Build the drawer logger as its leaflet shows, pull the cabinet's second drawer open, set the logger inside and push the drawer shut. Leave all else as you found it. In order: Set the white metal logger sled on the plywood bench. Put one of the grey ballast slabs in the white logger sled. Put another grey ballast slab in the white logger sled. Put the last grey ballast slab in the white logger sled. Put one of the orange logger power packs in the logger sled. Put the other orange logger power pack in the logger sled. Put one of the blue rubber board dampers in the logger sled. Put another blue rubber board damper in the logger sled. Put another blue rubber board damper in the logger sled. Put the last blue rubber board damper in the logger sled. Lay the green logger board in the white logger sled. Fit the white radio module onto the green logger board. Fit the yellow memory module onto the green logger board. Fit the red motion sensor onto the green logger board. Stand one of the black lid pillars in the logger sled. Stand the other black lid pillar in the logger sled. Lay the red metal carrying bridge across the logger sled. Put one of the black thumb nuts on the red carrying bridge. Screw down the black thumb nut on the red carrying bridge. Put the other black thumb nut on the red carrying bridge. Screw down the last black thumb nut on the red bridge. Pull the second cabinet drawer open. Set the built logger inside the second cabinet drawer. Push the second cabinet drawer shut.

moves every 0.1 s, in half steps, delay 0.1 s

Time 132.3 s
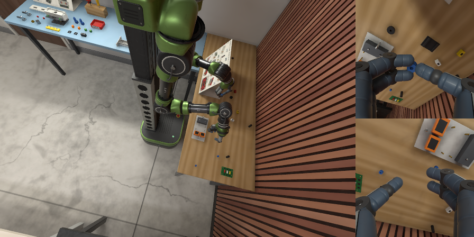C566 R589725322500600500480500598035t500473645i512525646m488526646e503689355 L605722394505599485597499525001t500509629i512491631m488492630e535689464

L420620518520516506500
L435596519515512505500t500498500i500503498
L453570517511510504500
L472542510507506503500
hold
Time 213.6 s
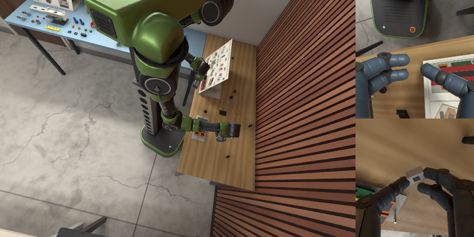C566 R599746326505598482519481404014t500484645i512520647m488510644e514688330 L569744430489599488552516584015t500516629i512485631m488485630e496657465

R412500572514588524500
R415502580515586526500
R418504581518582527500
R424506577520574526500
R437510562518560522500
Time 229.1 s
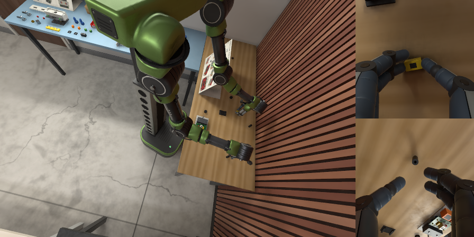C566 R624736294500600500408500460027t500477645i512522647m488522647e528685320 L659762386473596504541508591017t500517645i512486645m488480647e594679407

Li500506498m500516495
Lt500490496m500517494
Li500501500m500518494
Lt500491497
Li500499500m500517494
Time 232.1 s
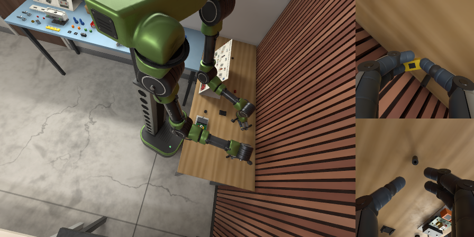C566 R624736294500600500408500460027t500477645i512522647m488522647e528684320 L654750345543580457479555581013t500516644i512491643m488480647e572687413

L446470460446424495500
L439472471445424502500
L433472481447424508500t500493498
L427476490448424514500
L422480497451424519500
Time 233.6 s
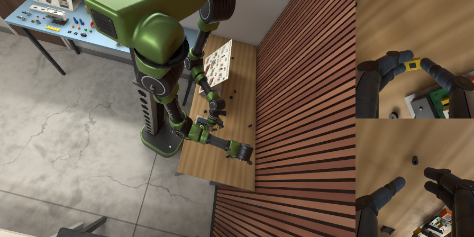C566 R624736294500600500408500460027t500477645i512522647m488522647e528684320 L598746343548587491435529430015t500517645i512489644m488480646e551688441

L397514518486458548500t500494498
L423514515491468536500t500492498i500501500m500512496
L454512508494482522500t500491497
Lm500513496
hold
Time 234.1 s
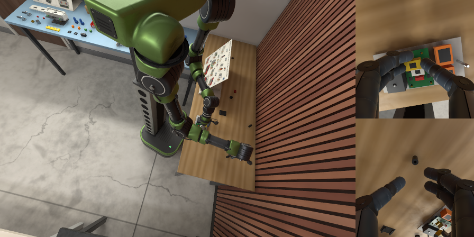C566 R624736294500600500408500460027t500477645i512522647m488522647e528684320 L583749346528596493447509416015t500517645i512490644m488481646e550687446

Lt500493498m500511496
hold
Lt500494498i500499500
L498508501502500499500
L497522502504502500500t500494498m500510497
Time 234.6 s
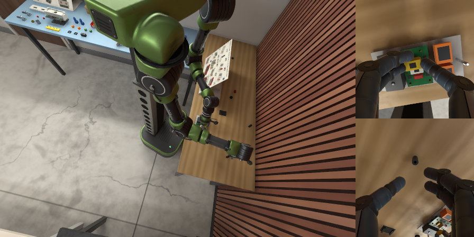C566 R624736294500600500408500460027t500477645i512522647m488522647e528684320 L582749346527596493447509416015t500517645i512490644m488480646e550687446

L496532500m500511496
L496536500503502498500
L497530499
hold
Lt500493498
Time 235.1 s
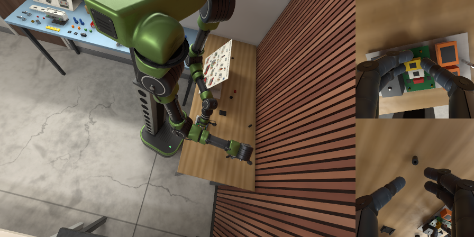C566 R624736294500600500408500460027t500477645i512522647m488522647e528684320 L582755346528596495446511416015t500517645i512489644m488480646e551688445

L498502501
hold
hold
L498502501
L498504501
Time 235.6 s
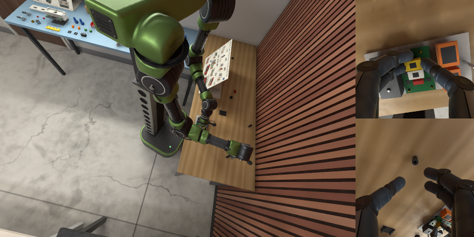C566 R624736294500600500408500460027t500477645i512522647m488522647e528684320 L582756346528596495446511416015t500517645i512489644m488481646e551688445

L498506501498502501500
L498508501
hold
hold
hold
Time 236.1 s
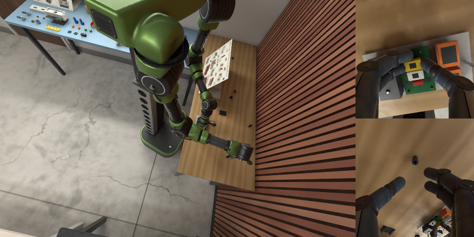C566 R624736294500600500408500460027t500477645i512522647m488522647e528684320 L582757346527596494445510417015t500517645i512489644m488480646e551688445

L500502500
Lt500495498m500509498
Lt500498499m500503499
Lt500501500i500499500m500499500
Lt500502500i500498500m500498500
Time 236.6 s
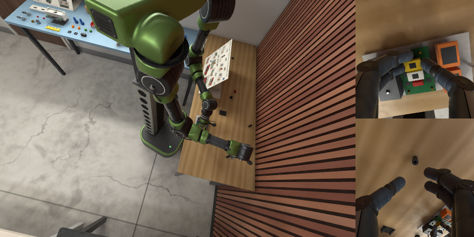C566 R624736294500600500408500460027t500477645i512522647m488522647e528684320 L582757345527596494445510417016t500517645i512489644m488480646e551688445

Lt500504500i500496500m500497500
Lt500504500i500495500m500496500
Lm500497500
Lt500503500i500494501m500499500
L499496503i500494502m500502500
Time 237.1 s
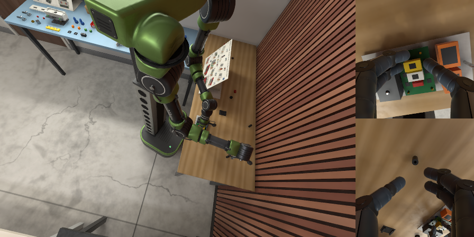C566 R624736294500600500408500460027t500477645i512522647m488522647e528684320 L582757345527596494445510417026t500522645i512483645m488475646e551688445

L499486503i500495502
L499476503501502502500t500496500i500501501m500503500
L499468503504512502500t500495500i500504500m500504500
L498468501507528508500t500495500i500504500m500504500
L499476503510548513500t500495500i500504500m500504500
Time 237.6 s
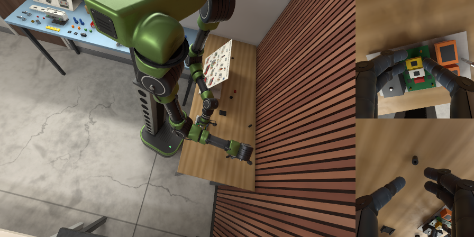C566 R624736294500600500408500460027t500477645i512522647m488522647e528684320 L582754346526596494443510419022t500520645i512482646m488479646e550688445

L501486502512564516500t500495500i500504500m500504500
L501494502514572520500t500495500i500504500m500504500
L499498503517576520500t500495500i500504500m500504500
L499498503517578520500t500495500i500504500m500504500
L499498503517576520500t500495500i500504500m500504500
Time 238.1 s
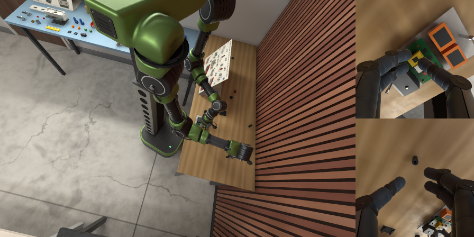C566 R624736294500600500408500460027t500477645i512522647m488522647e528684320 L582751346512599494412508453010t500512645i512487646m488485646e552689436

L499498503515564517500t500495500i500504500m500504500
L499498503511550515500t500495500i500504500m500504500
L499498503508532509500i500504500m500504500
Li500504500m500504500
Li500504500m500504500
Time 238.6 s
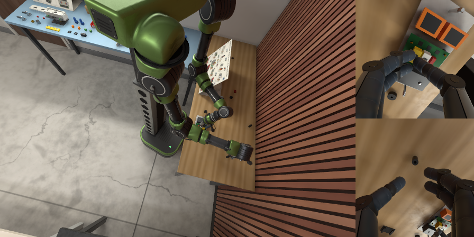C566 R624736293500600500408500460027t500477645i512522647m488522647e528684320 L582751347501600500401501489000t500506645i512493646m488490646e557689425

Lm500504500
Lt500499500i500501500m500499500
Lt500494497i500504498m500503498
L496504500t500486493i500510495m500509496
L494516501t500480488i500516492m500515493
L494522501t500479487i500517491m500516492
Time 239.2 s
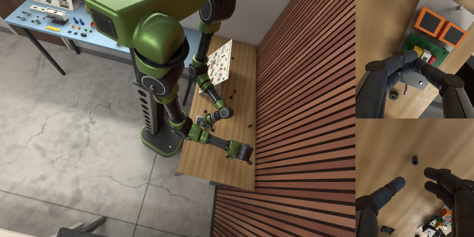C566 R624736294500600500408500460027t500477645i512522647m488522647e528684320 L582751347500600500400500491000t500503644i512496646m488494645e558689424

L496524500t500481488
L497522499
L499520498
L500520500
R500500500 L500516500t500483489
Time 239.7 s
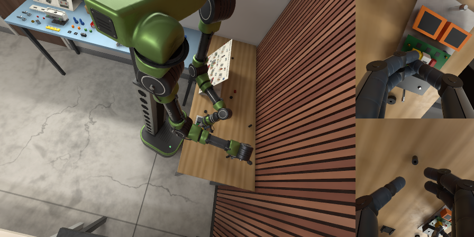C566 R624736294500600500408500460027t500477645i512522647m488522647e528684320 L581756347500600501400500491000t500497641i512501644m488500643e558689423

L500502500t500488492i500510495m500509496
L498488501
L498472501t500492495i500506497m500505498
L498456501t500508501i500492501m500492501
L499450503t500526505i500482503m500477504
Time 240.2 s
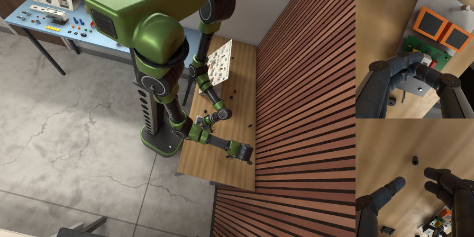C566 R624736293500600500408500460027t500477645i512522647m488522647e528684320 L581754346500600500400500491000t500496640i512503642m488501642e558689424

L500452504t500532505i500475504m500478504
L500462504
Lt500520503i500478503m500483502
Li500488501m500490501
L500496500
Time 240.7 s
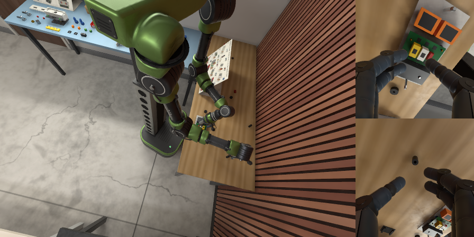C566 R624736294500600500408500460027t500477645i512522647m488522647e528684320 L581747347500600500400500491031t500526645i512479646m488478646e558689424

hold
hold
R498496501 L498498501
R498488501e502490499 L498488501e500490500
R498472501e502472499 L498472501e500472500
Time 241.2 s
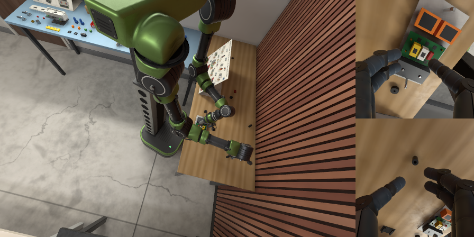C566 R624736293500600500409500460027t500477645i512522647m488522647e528684320 L581746347500600500400500491040t500529645i512472646m488472647e558689424

R498452501e502456499 L498454501e500456500
R498440501e502446499 L498442501e500446500
R498438501e502444499 L498440501e500444500
R498448501e502444499 L498448501e500444500
R498466501e502460499 L498466501e500460500
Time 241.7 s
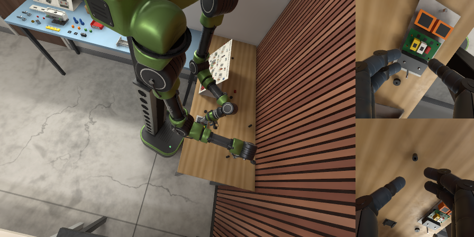C566 R624725293500600500408500460027t500477645i512522647m488522647e528675320 L581736347500600500400500491040t500529645i512472646m488472647e558679424

hold
hold
hold
hold
L522502506502490499500m500501500
L548506511503480501500t500495499i500503499m500504499
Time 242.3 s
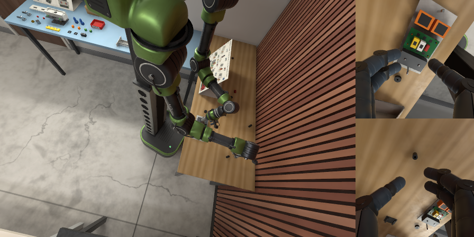C566 R624724293500600500408500460027t500477645i512522647m488522647e528672320 L582734347500600500400500491040t500529645i512472646m488472647e558677424

L585512518505464501500t500498500i500502500m500502500
L613518527507452500500t500495499i500504499m500504499
L636522538510442501500t500500501i500501501m500500501
L647522553510436501500t500496500i500502500m500503500
L650522570510434501500t500502501i500499501m500499501
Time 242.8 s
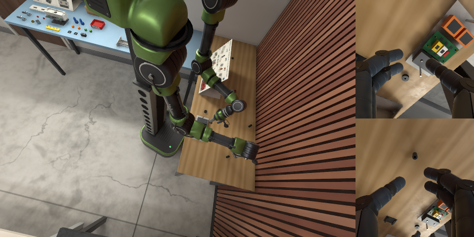C566 R624723293500600500408500460027t500477645i512522647m488522647e528672320 L601737351498600505407500463033t500525645i512475646m488475646e563676420

L647522585510434501500m500499500
L641522598511434503500
L634522609511434503500
L625522619509436504500
L615520630509436504500
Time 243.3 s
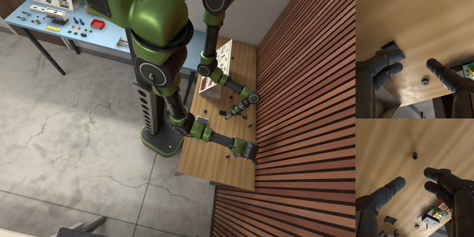C566 R624723293500600500408500460027t500477645i512522647m488522647e528672320 L630742369491599509433501425035t500527646i512474647m488475647e572675419

L606518637509436504500
L597516642510436506500
L587516648509438507500
L577516654509438507500
L564516662507438508500
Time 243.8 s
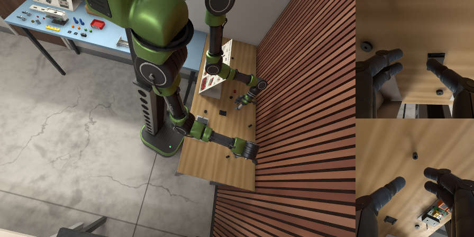C566 R624723293500600500408500460027t500477645i512522647m488522647e528672320 L649745394483598509467503406035t500527646i512474647m488475647e581673422

L555514665507440508500
L542512663507442508500
L529512652506448506500
L517518620505458504500
L507524584504472502500
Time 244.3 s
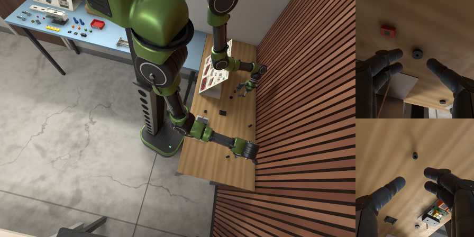C566 R624723294500600500408500460027t500477645i512522647m488522647e528672320 L660749428474596503511506401035t500527646i512474647m488475647e591670433

L501520546503484501500
hold
hold
hold
hold
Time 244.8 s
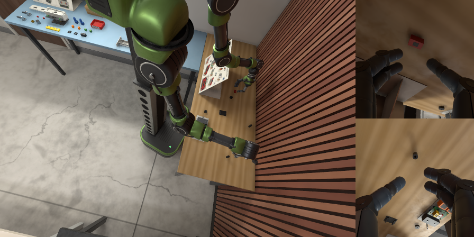C566 R624723294500600500408500460027t500477645i512522647m488522647e528672320 L661752436473596502521508402035t500527646i512474647m488475647e592669435

L497516502
L496532505501500502500
L496542505501498502500
L498542504
L496538500
